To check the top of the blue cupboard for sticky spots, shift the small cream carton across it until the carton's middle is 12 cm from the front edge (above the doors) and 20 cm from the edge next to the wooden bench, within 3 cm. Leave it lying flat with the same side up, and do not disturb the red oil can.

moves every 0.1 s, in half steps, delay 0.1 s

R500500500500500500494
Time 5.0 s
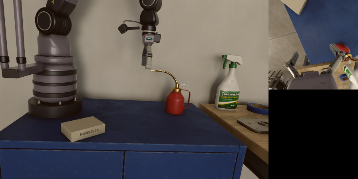C512 R509513398501600500493500600092

R498502499
R495504497500498500488
R487508494499496502500
R478514490498494503490
R470518484498490506500
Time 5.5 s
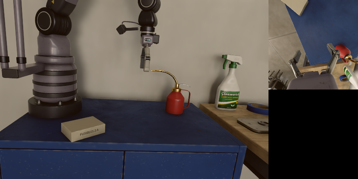C512 R507514397500600499491501600079

R464520482498488506490
R456524479498486506500
R451528476497482508491
R446534473496480509500
R442538472496480509491
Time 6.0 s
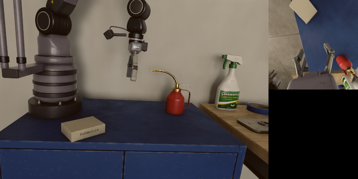C512 R495521391493600496476502597061

R437540471496480509500
R434540469495478511491
R434540469495478511500
R434540469495478511500
R437536471493478510494
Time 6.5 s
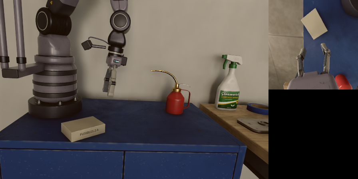C512 R477532383485598490457502590048

R440532474494480508500
R443530473496480509500
R443532473496480509500
R448532474497482508500
R454528478495484507500
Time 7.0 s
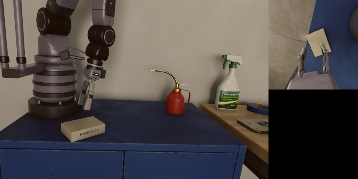C512 R462541376480597484442501581042

R462522481495486507500
R470518487497488505500
R476516489498492503500
R486512493499494502500
R492506494
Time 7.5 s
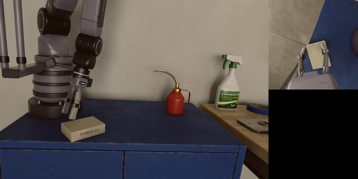C512 R455545373478595480435501576042

R497502498
hold
hold
R494504498
R486510495
R481518489
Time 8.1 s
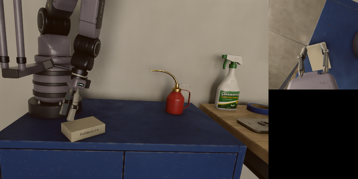C512 R453547372478595480434501575042

R480526486
R485532487
R491536489
R495534494
R497532498
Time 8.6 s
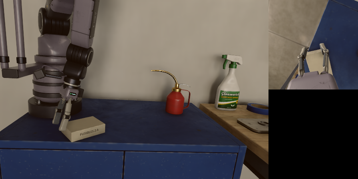C512 R449553369478595480434501575042

R502526501
R503518502
hold
R502502501
hold
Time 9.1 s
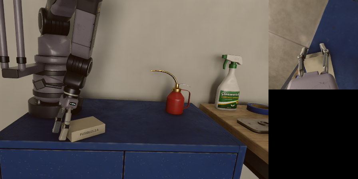C512 R449559370478595480434501575042

hold
R503502502
R508502506
R510502510500502500500
R511500512
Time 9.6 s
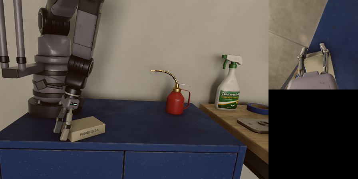C512 R450560370478595480434501575042

R513500513500504500500
R514500515500506500500
R514500515500508500500
R518500517502508501500
R519500518500510500500
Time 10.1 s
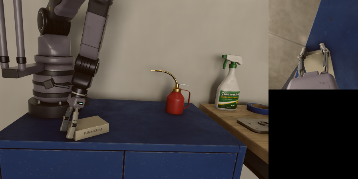C512 R454560374477595481438501579042

R521502519500512500500
R521500522500512500500
R521500522500514500500
R522500520500514500500
R522500520500516500500
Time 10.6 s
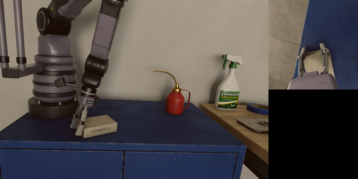C512 R459560379475595483446501584042

R522500517500516500500
R522500517500514500500
R522500517500514500500
R524498519500514500500
R524498519500514500500
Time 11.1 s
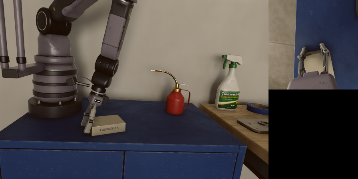C512 R466560384472595487460501592042

R524500519500512500500
R524500514500512500500
R525500513501512498500
R526500511501510498500
R526500511500508500500
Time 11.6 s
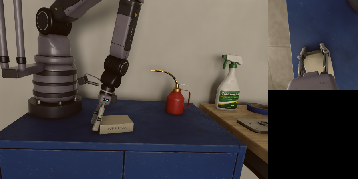C512 R472559388472595490471501596042

R528500509500506500500
R529500508500506500500
R529500508
R530502506
R530502506
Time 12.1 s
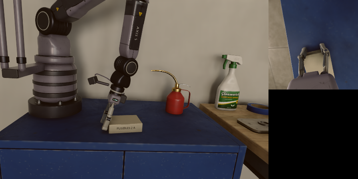C512 R480559391471595492475501597042

R530500506
R530500506
R530500506
R530500506
R532500507
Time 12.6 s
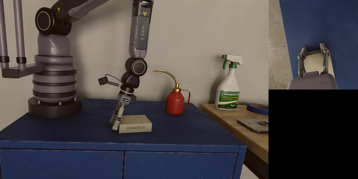C512 R487560392471595492475501597042

R532500507
R533500505
R531500504
R528502505
R528502505
